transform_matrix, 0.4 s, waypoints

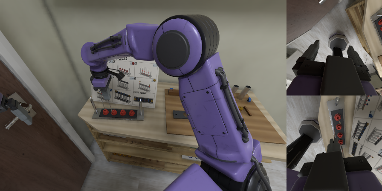R 560 -135 1027, 0 0 -100, 80 -60 0, 2. L 512 186 1106, 0 0 -100, 0 -100 0, 94. Base. Head -34 43. Camera 119 -46 1425, 60 -41 -69, -56 -83 0
right matrix: 0.600 0.800 0.003 0.560 0.800 -0.600 0.000 -0.135 0.001 0.002 -1.000 1.027; gripper: 0.002
left matrix: 1.000 0.000 0.000 0.512 0.000 -1.000 0.000 0.186 0.000 0.000 -1.000 1.106; gripper: 0.094
base: 0.000 0.000 0.000
head: -0.595 0.757

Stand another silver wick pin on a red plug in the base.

right matrix: 0.601 0.800 0.003 0.580 0.800 -0.601 0.000 -0.152 0.002 0.002 -1.000 1.019; gripper: 0.000
left matrix: 1.000 0.000 0.000 0.511 0.000 -1.000 0.000 0.186 0.000 0.000 -1.000 1.106
